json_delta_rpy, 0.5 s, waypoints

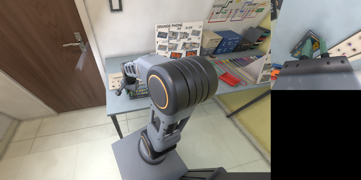R 378 -24 39, 0 0 -100, 79 61 0, 23. Base. Head -27 51. Camera 8 131 545, 56 -29 -77, -46 -89 0

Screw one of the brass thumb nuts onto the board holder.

{"arm": {"position": {"x": -0.3, "y": 0.1, "z": -0.1}, "rotation": {"roll": -0.2, "pitch": -0.2, "yaw": 35.6}, "grip": 0.12}, "head": {"pan": 0.1, "tilt": -0.1}}
